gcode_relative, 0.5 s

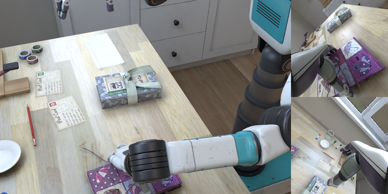R 635 15 337, 0 0 -100, 100 0 0, 93, tips 15 -10 122, 21 103 119, 4 105 123, -13 105 119, -28 101 98. L 606 282 15, 0 2 -100, -10 99 2, 93, tips 14 24 116, 22 -117 111, 4 -118 115, -12 -118 112, -29 -107 94. Camera 741 731 708, -25 -70 -67, -94 34 0

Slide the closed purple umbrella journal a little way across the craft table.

T2 G91 G1 X-4.0 Y-26.4 Z1.4 A-0.2 B-0.2 C18.2 S93.1
